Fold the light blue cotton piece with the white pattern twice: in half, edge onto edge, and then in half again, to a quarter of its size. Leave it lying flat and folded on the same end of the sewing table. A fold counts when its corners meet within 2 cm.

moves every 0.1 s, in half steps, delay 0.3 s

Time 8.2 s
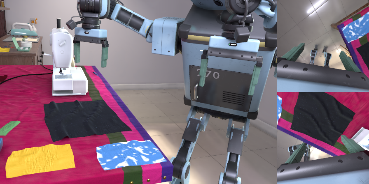C517 R452542471500600500410500543110e456488549 L554537398499600500410499543110e630495391

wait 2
R498502501500502500500
R496504505499504498500
R493506508498506497500
R492508511497508495500
R493512513498512492500
R493516513497514490500e496530518
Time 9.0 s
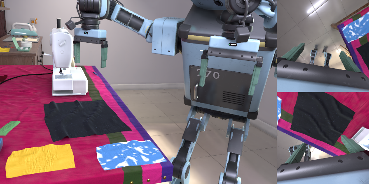C517 R452542472500600499411501545110e456489549 L554537398499600500410499543110e630495391

R493520513496514489500e495538516
R496524509495514487500e494548517
R499530507497514486500
R504532503496512484500
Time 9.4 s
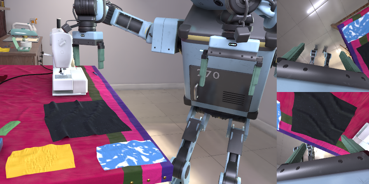C517 R450545475507600497416507553110e455495553 L554537398499600500410499543110e630495391

R510536497496512481500e491568505
R515538489498510480500e490572494
R521540481498508480500e488570484
R530540472498506480500e491570475
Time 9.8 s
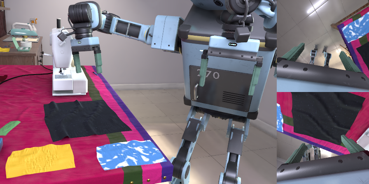C517 R450552476518598492423519561110e453507556 L554537398499600500410499543110e630495391

R536534462499502482500e491574464
R544530455501498481500e490568446
R552528446502494483500e492560436
R556522441504490486500e494554428
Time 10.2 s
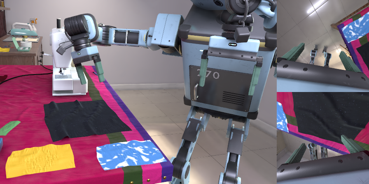C517 R455561471532594489430531565110e451522553 L554537398499600500410499543110e630495391

R558514435503488489500e496546420
R559510430501482493500e499536411
R556504428499478498500e501522408
R555498426497474502500e505510406
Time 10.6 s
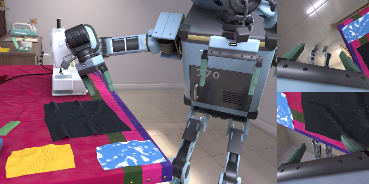C517 R467566459544590494431538562110e450536539 L554537398499600500410499543110e630495391

R553494427495472507500e508500404
R553492427495472512500e512492404
R550488430496472514500e514480407
R543484434494472515500e519474411
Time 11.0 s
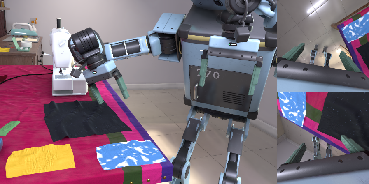C517 R479567443545589501422539548110e450541518 L554537398499600500410499543110e630495391

R537482436492470518500e521468419
R530482435490468519500e522460426
R518484435489466522500e525458431
R509484435488466523500e526456440
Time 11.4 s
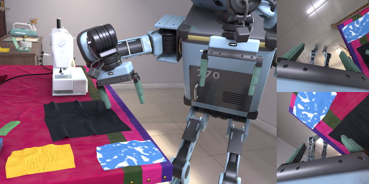C517 R490564428534594506409531528110e453538497 L554537398499600500410499543110e630495391

R502482442488466520500e524456450
R498484451489470518500e521464460
R496486456491474517500e518472471
R496486463493478516500e518474474
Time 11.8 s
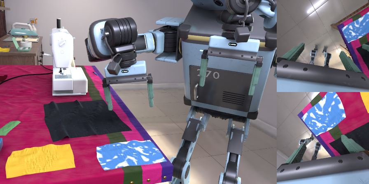C517 R493561415519598506402519505110e459528482 L554537398499600500410499543110e630495391

R496486472493484513500e513478482
R495490480496488509500e509484488
R495494487497492506500
R498496492497496504500
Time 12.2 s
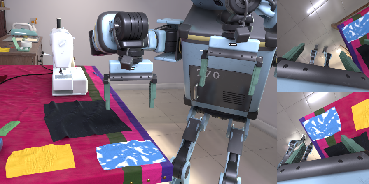C517 R493557405504600502402504482110e464521474 L554537398499600500410499543110e630495391

hold
hold
R507546501500500500490
R516590500500500500480
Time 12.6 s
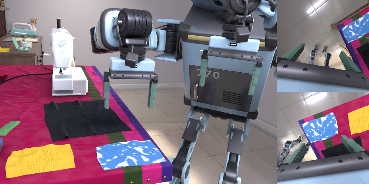C517 R492556402500600500403500477110e465519472 L554537398499600500410499543110e630495391

R517600502
R514584501500502500490
R510572501e503528501
R507560501500502500495
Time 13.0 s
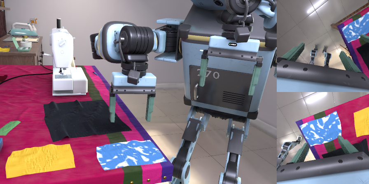C517 R494568402500600500403500477090e465524472 L554537398499600500410499543110e630495391

R502546499
R500536500
R500520500
hold
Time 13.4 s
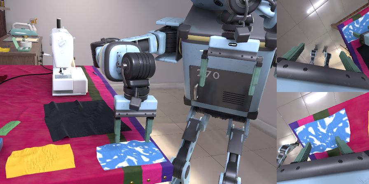C517 R496583402500600500402500479075e466531473 L554537398499600500410499543110e630495391

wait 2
R500502500
R500506500
R500510500
R499512498
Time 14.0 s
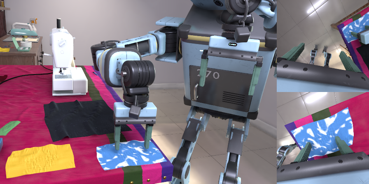C517 R496587402500600500402500479075e466534473 L554537398499600500410499543110e630495391

R499512498
R500510500
R501510502501498497500
R501512502
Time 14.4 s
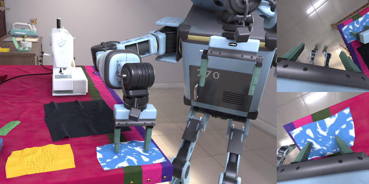C517 R496589402500600500402500479075e466535473 L554537398499600500410499543110e630495391

R500512500500500500500
R500514500
R500500500
hold
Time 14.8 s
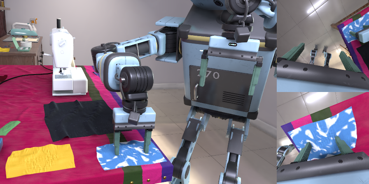C517 R496591402501600500403501478075e467536473 L554537398499600500410499543110e630495391

hold
hold
hold
hold
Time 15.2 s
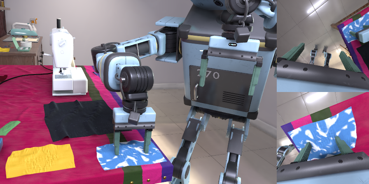C517 R496591402500600500402500478075e467536473 L554537398499600500410499543110e630495391

R502502499
R503504501
R503506501500494500500
R503506501500484500500
R505508502500474500500
R506508503500466500500
R507508505501462502500
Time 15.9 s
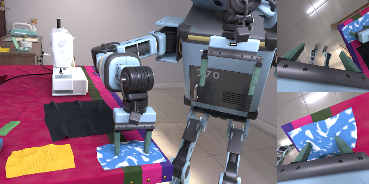C517 R496591402500600500403500477075e467536473 L554537398499600500410499543110e630495391

R506508503501462502500
R506508503500462500500
R507510505500462500500
R507510505501462502500
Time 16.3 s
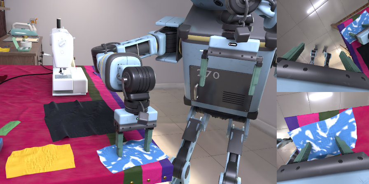C517 R498591402500600500411500455075e467536473 L554537398499600500410499543110e630495391

R507510505501462502500
R506508503501462502500
R506508503501460502500
R506510503501460502500
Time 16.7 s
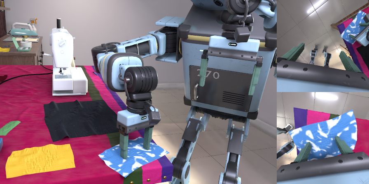C517 R499591402501600500426500432075e467536473 L554537398499600500410499543110e630495391

R507508505500462500500
R507508505500462500500
R506508503500460500500
R506508503499462503500
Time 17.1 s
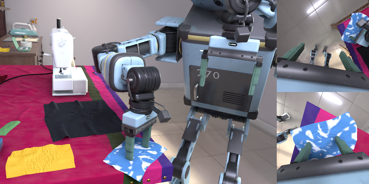C517 R501591403500600500445500416075e468536472 L554537398499600500410499543110e630495391

R506508503499462503500
R506510503500460500500
R504508503500462500500
R502508503498470501500
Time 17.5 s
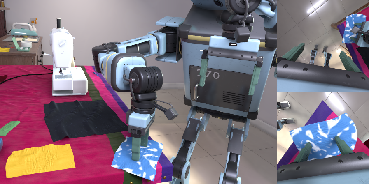C517 R502591403501600500470500404075e468536472 L554537398499600500410499543110e630495391

R501508502
hold
hold
R497500499
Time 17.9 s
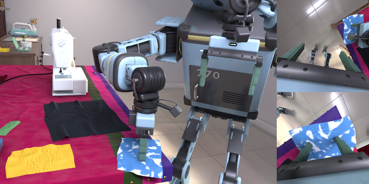C517 R504591404501600500499500400075e468535472 L554537398499600500410499543110e630495391

R496492500500500500490
R491488496498506501490
R486492492499514503462
R489500492
R498506497500504500500
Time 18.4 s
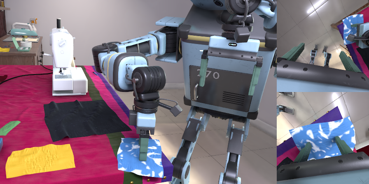C517 R504590404501600501501501400073e468535472 L554537398499600500410499543110e630495391

R500512500
R501514502
R501510502
R503508501500500500490
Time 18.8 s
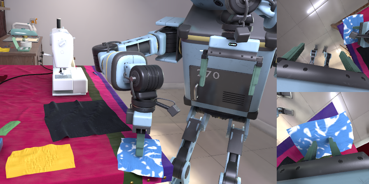C517 R502590403500600500494500400035e468535471 L554537398499600500410499543110e630495391

R503508501500500500490
R503508498500500500490
R503508498
R504508500500500500492
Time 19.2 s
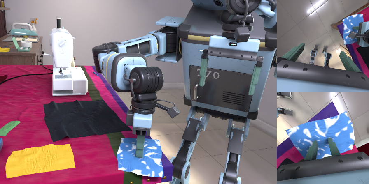C517 R502591403500600500494500400027e468536471 L554537398499600500410499543110e630495391

hold
R504508500500500500495
hold
R505508502
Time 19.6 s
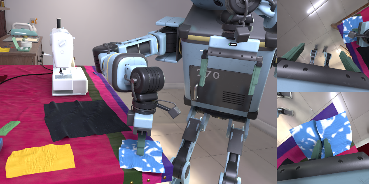C517 R503591403499600500494500400008e468536471 L554537398499600500410499543110e630495391

hold
R505508502
R505504502
R505500502499498498500
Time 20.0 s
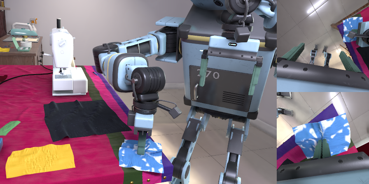C517 R503591403499600500493500400002e468536471 L554537398499600500410499543110e630495391

R503488501499496498500
R501472502500494500500
R500452500500492500500
R500440500500492500500e495464496
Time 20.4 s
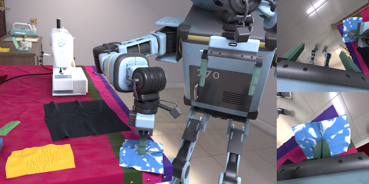C517 R504591403499600500494500400002e468536471 L554537398499600500410499543110e630495391

R499436503500494500500
R499442503501494502500
R499458507
R501476513
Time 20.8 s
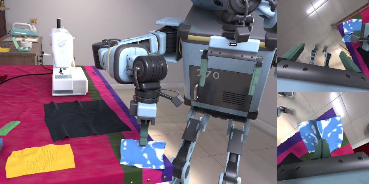C517 R504582403500600500499500400002e467531471 L554537398499600500410499543110e630495391

R501496527499500498500
R502510536495500498500
R500522541486500499500
R499526544478500498500
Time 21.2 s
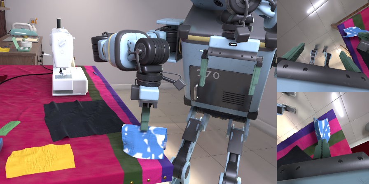C517 R504572405499600500502500400002e466526471 L554537398499600500410499543110e630495391

R500528546474500499500
R502528545471500498500
R502530545469498499500
R503530542469498499500
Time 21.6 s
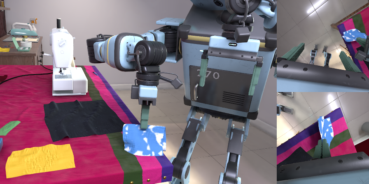C517 R504576413500599490502490401002e460530481 L554537398499600500410499543110e630496391

R504530539469500499500
R502528536471500498500
R501524531473500497500
R503520526474500499500
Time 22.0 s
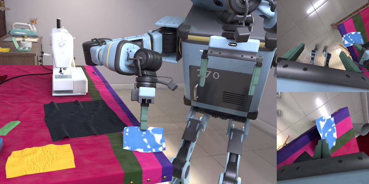C517 R504582423500594467503467406002e453535498 L554537398499600500410499543110e630496391

R502514520479500500500e494504547
R502510512486500499500
R501506506
R499502503497500499500
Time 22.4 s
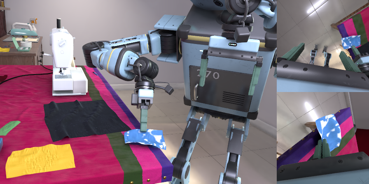C517 R504588429500585448502448415002e450539513 L554537398499600500410499543110e630496391

hold
hold
R500476488513500499500
R501454477526500501500
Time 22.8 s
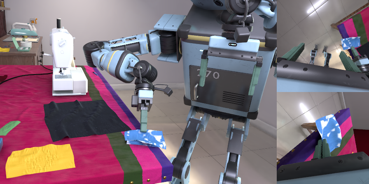C517 R504589431501582442502442418002e449539518 L554537398499600500410499543110e630495391

R499446466531500501500
R497450463531500501500
R495454459531500501500
R496460452531500503500
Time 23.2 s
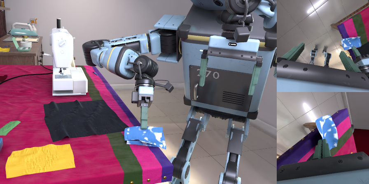C517 R504584429501586449502449414002e450537511 L554537398499600500410499543110e630495391

R496468447531502501500
R497474442528502500500
R496482440526500501500
R496488436524500502500
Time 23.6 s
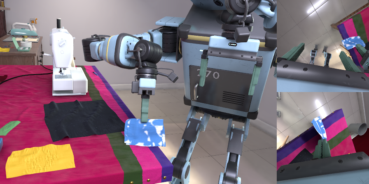C517 R504574420500596471502471404002e453530493 L554537398499600500410499543110e630495391

R497494433519500501500
R497498433513500502500e548484439
R497502442508500502500e543486451
R496502452505500502500e538492461
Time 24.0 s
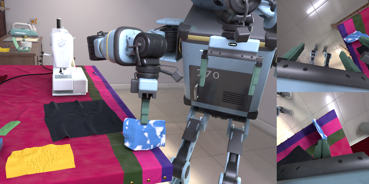C517 R504569407500600492502492400002e463526476 L554537398499600500410499543110e630495391

R498504471e523496476
hold
hold
hold
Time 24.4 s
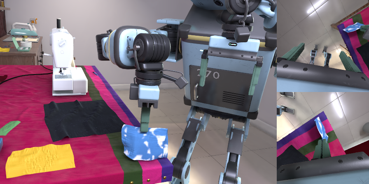C517 R503569396500600500502500400002e473524464 L554537398499600500410499543110e630495391

hold
hold
hold
hold
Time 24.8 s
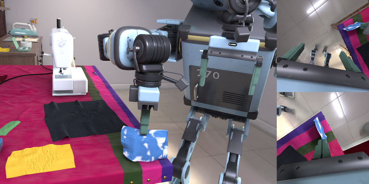C517 R503570393500600500502500400002e473523463 L554537398499600500410499543110e630495391

hold
hold
hold
hold
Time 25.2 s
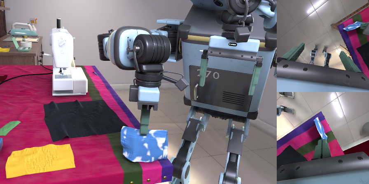C517 R503570393500600500502500400002e473523463 L554537398499600500410499543110e630495391

R498506513500502500500
R497514527
R497516540
R501514550
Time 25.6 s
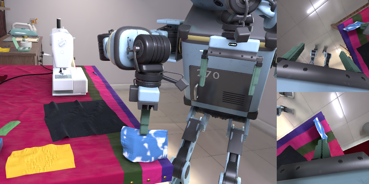C517 R503570393500600500502500400002e473523463 L554537398499600500410499543110e630496391

R501512555497500499500
R501512555495500498500
R502516556486500499500
R503518554478500498500
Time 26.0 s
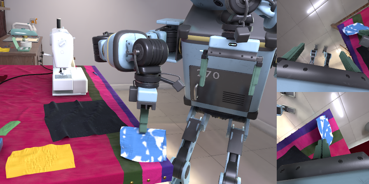C517 R503573403500600499501499400002e468526469 L554537398499600500410499543110e630496391

R502522552474500499500
R502524549471500498500e463514578
R505528545469500499500
R505530541469500499500
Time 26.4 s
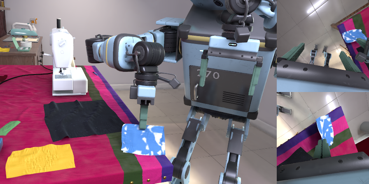C517 R503576414500599486501486401002e459530482 L554537398499600500410499543110e630496391

R504532539469500499500
R503530535469500499500
R503526530471500498500
R502520524474498499500
